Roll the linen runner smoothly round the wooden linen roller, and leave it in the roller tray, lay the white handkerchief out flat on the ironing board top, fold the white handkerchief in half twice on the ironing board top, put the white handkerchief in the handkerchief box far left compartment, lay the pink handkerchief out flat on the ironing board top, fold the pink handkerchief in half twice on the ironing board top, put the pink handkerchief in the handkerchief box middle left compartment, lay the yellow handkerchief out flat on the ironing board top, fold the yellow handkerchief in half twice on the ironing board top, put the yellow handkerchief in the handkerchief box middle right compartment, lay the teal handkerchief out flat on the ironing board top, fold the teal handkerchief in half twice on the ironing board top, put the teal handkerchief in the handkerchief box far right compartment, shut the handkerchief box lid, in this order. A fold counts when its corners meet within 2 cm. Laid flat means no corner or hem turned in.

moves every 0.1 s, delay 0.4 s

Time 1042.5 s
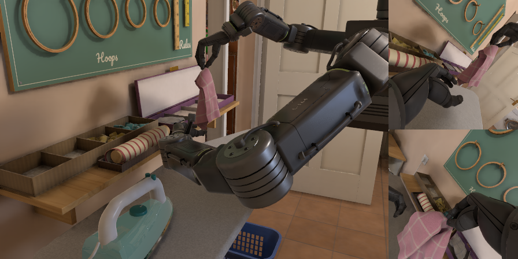C517 R505530512475597499403475497000t512533604i519542605m503541605r489538602l476540592e593512564 L501570480569513571571506430027t513480604i518441605m503441605r489440602l477439592e522551369

L510497520509496489500e520530520
L510497520508496490500e521530521
L510497519508496491500e522528521
L511497517506497493500e518522518
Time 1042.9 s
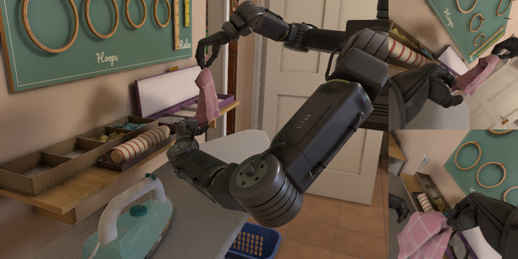C517 R505529512475597499403475497000t512533604i519542605m503541605r489538602l476540592e593511564 L503569485565492575576503435027t513480604i518441605m503441605r489440602l477439592e528563374

L511497516e512516515
L510497514e507510512
L510496513e504507510
L510495511e504505508
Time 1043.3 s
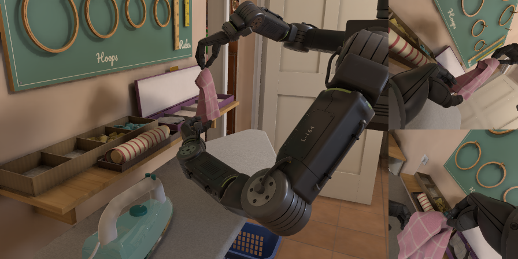C517 R505529512475597499403475497000t512533604i519542605m503541605r489538602l476540592e593511564 L506567492560478577579500438027t513480604i518441605m503441605r489440602l477439592e536574381

L510496510e504505507
hold
L505499503
hold
